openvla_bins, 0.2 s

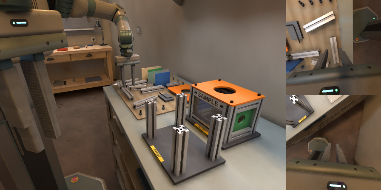R -147 60 240, 3 91 41, -32 40 -86, 20. L -81 -62 950, 3 91 41, -92 19 -35, 46. Base. Camera 422, -3 -91 -41

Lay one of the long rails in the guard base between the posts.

128 128 128 128 128 128 39 123 132 136 128 128 128 91 128 128 128
